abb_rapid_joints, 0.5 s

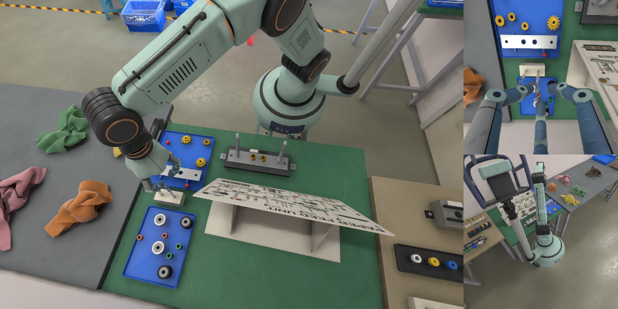R joints 40 27 72 8 73 -102, 434 -354 960, -1 1 -100, 49 87 0, 27, tips 0 -22 146, 18 11 146, -18 10 146. Torso joints 155. Base. Camera 617 -118 1484, -47 -11 -88, -18 98 -3
MoveAbsJ [40.0,27.2,71.8,7.6,73.0,-102.4], vmax, fine, tool0;
g_MoveTo 26.5;
Set_thumb [0.0,-21.8,146.0];
Set_index [18.4,10.6,145.9];
Set_middle [-18.0,10.4,145.9];
Set_torso [155.0];
Set_base [0.0,0.0,0.0];

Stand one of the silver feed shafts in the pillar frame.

MoveAbsJ [40.0,29.3,68.8,7.6,73.4,-101.7], vmax, fine, tool0;
g_MoveTo 29.5;
Set_thumb [0.0,-22.3,146.6];
Set_index [19.9,11.7,146.5];
Set_middle [-19.5,11.5,146.5];
